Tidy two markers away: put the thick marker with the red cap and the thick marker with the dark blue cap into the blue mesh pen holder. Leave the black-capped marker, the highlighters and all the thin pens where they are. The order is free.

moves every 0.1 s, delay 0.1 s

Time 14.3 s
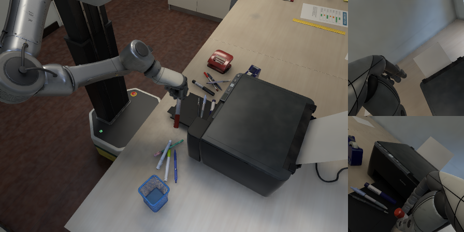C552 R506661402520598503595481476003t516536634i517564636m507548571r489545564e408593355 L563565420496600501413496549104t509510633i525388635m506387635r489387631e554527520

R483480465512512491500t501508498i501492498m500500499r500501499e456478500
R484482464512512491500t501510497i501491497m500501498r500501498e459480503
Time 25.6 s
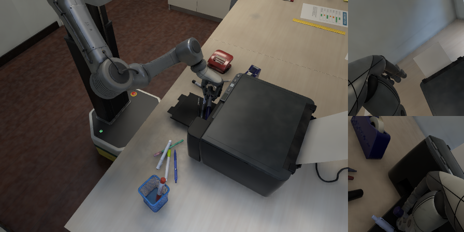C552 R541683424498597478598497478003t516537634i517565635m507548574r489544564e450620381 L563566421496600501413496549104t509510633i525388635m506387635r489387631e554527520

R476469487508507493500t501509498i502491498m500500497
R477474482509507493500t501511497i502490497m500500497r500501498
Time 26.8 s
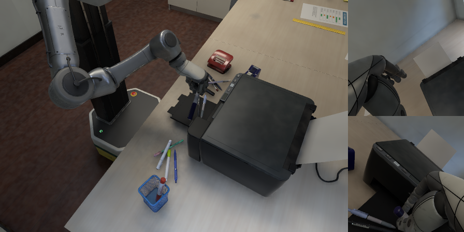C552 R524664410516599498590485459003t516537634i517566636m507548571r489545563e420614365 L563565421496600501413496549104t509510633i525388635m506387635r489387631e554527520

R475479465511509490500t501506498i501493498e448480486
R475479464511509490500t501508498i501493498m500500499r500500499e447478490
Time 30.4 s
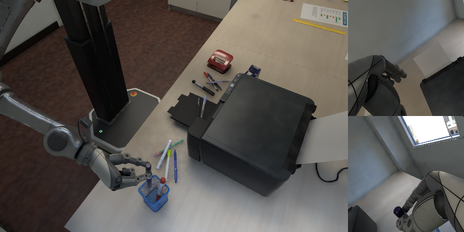C552 R480654321588541525528496404003t516537634i517565635m507547572r489545564e359619384 L563565420496600501413496549104t509510633i525388635m506387635r489387631e554527520

R499538501t501509497i501490497m500501497
R499532501t501510497r500501498
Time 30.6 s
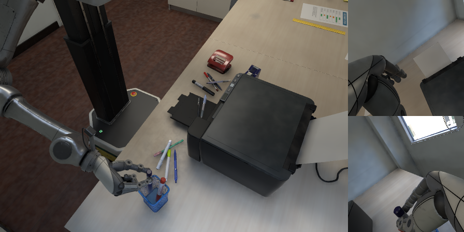C552 R480661321588540525529496404003t516537634i517565635m507548571r489545563e361622385 L563565420496600501413496549104t509510633i525388635m506387635r489387631e554527520

R499525501i502489496m500500498
R499518501
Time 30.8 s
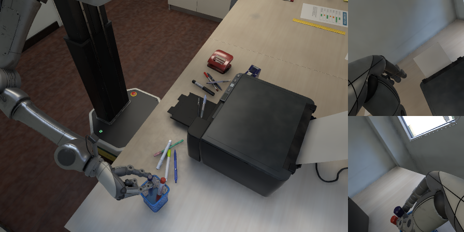C552 R480669321588540525529496404003t516538634i517565635m507549569r489546562e364627388 L563565420496600501413496549104t509510633i525388635m506387635r489387631e554527520

R499509501r500500499
Rt501509498i501491498
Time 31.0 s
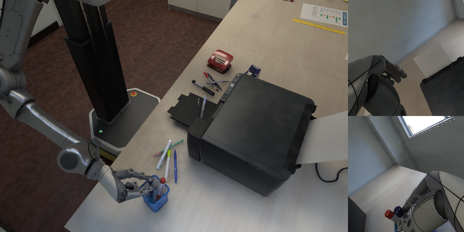C552 R480673321588540525528496404003t516538634i517565635m507548568r489546561e366629389 L563565420496600501413496549104t509510633i525388635m506387635r489387631e554527520

Rt501505499i501495499
Rt501504499i501496499m500500502r500499502
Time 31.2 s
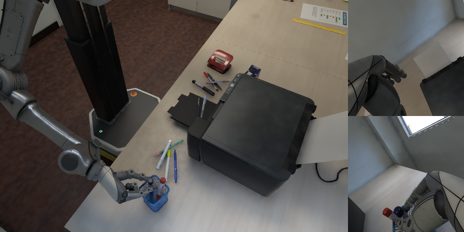C552 R480674321588540524528496404003t516538634i517565635m507548568r489546560e366629389 L563565420496600501413496549104t509510633i525388635m506387635r489387631e554527520

hold
Rm500499503r500499503
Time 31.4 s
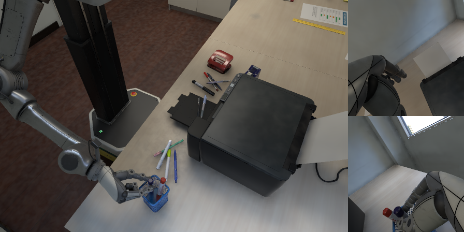C552 R480674321588541524528496404003t516537634i517566636m507548569r489546561e366629389 L563565421496600501413496549104t509510633i525388635m506387635r489387631e554527520

Rt501502499i500497499m500500501r500500501
R499499501t500501500i499500500m500500498r500501498
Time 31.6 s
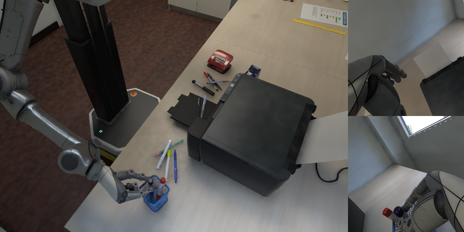C552 R480674321588541524528496404003t516537634i517566635m507548571r489545563e366629389 L563565420496600501413496549104t509510633i525388635m506387635r489387631e554527520

R498499501t500499500i500501500m500500498
R498499501m500500499
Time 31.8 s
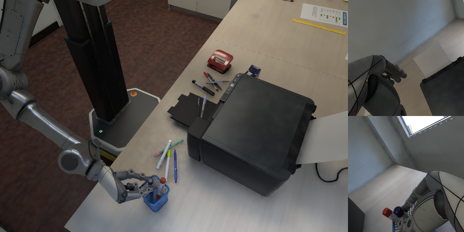C552 R480674321588541524528496404005t516536634i517566636m507548569r489546561e366629389 L563565420496600501413496549104t509510633i525388635m506387635r489387631e554527520

R494494500t500499500i500501500
R488484499t500499500i500501500
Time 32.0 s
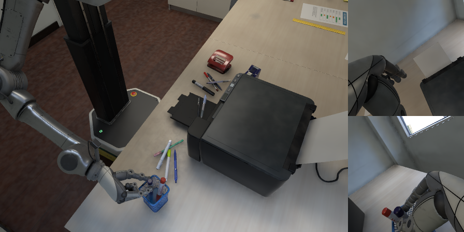C552 R479674321588541524528496404005t516536634i517567636m507548569r489546561e366629389 L563565420496600501413496549104t509510633i525388635m506387635r489387631e554527520

R481472500t499495500i499505500r500499501
R473464502t499492500i500508500m500501504r500498505
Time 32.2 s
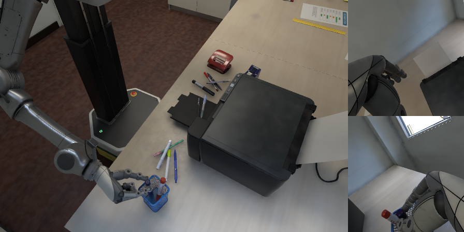C552 R477671320588541524528496404006t516535634i517567636m507548569r489546561e363627389 L563566420496600501413496549104t509510633i525388635m506387635r489387631e554527520

R468462506t498489500i499510500m500499504r500499506
R466464511t498489500i499510500m500497506r500499506
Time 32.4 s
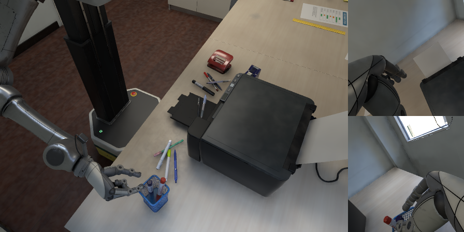C552 R471664320588541524528496404013t515531634i517572636m507548570r489545562e356621388 L563565420496600501413496549104t509510633i525388635m506387635r489387631e554527520

R469469514t498489500i499510500m500499507r500499505
R474475514t498489500i500510500r500499504
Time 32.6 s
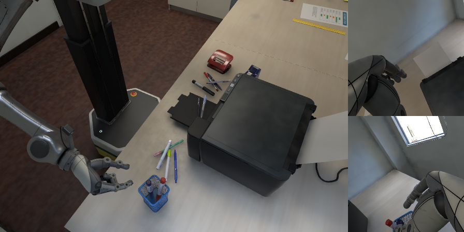C552 R462654323588541524528496404025t514522634i516580636m507546575r489544568e344612391 L563565421496600501413496549104t509510633i525388635m506387635r489387631e554527520

R482484511t498489500i500511500m500501504
R492493506t498491500i500508500
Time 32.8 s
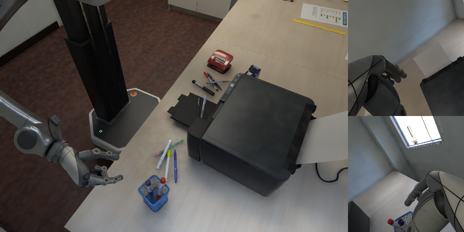C552 R457650326588541524528496404036t513515634i516587636m507547579r489543570e340608393 L563565421496600501413496549104t509510633i525388635m506387635r489387631e554527520

Rr500500501
hold
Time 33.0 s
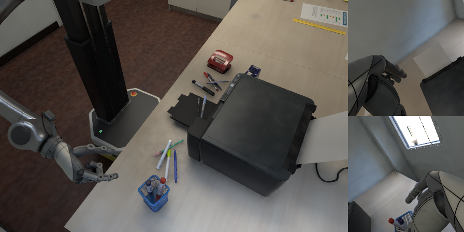C552 R456649326588541524528496404043t512510634i516592636m507547580r489543571e339608393 L563565421496600501413496549104t509510633i525388635m506387635r489387631e554527520

hold
hold
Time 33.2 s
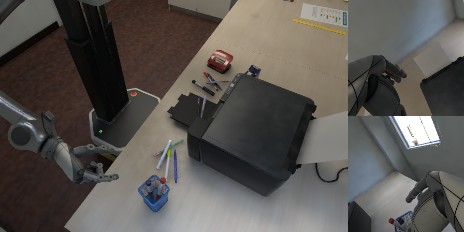C552 R456649326588541524528496404046t512508634i516593636m507547580r489543571e339608393 L563566420496600501413496549104t509510633i525388635m506387635r489387631e554527520

hold
hold
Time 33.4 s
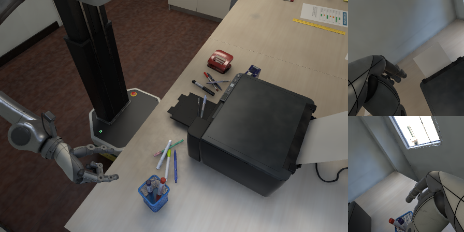C552 R456649326588541524528496404046t512508634i516593636m507547580r489543571e339608393 L563565420496600501413496549104t509510633i525388635m506387635r489387631e554527520

hold
hold
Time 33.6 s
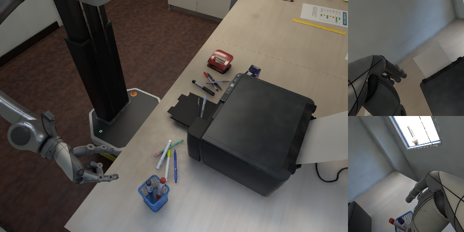C552 R456649326588541524528496404046t512508634i516593636m507547580r489543571e339608393 L563565421496600501413496549104t509510633i525388635m506387635r489387631e554527520

hold
hold
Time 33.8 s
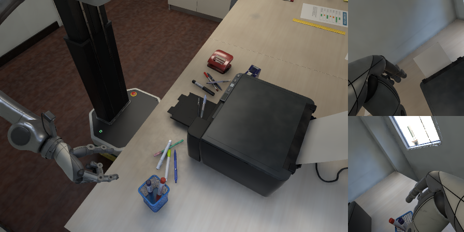C552 R456649326588541524528496404046t512508634i516593636m507547580r489543571e339608393 L563565420496600501413496549104t509510633i525388635m506387635r489387631e554527520

hold
hold
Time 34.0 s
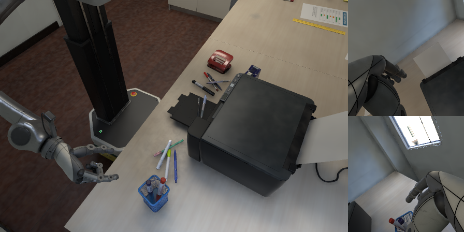C552 R456649326588541524528496404046t512508634i516593636m507547580r489543571e339608393 L563565420496600501413496549104t509510633i525388635m506387635r489387631e554527520

hold
hold
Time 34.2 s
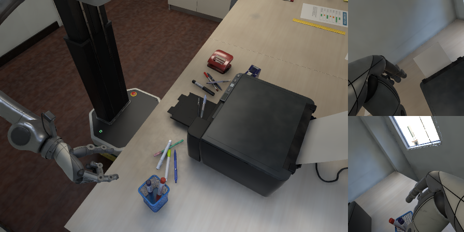C552 R456649326588541524528496404046t512508634i516593636m507547580r489543571e339608393 L563565420496600501413496549104t509510633i525388635m506387635r489387631e554527520

done
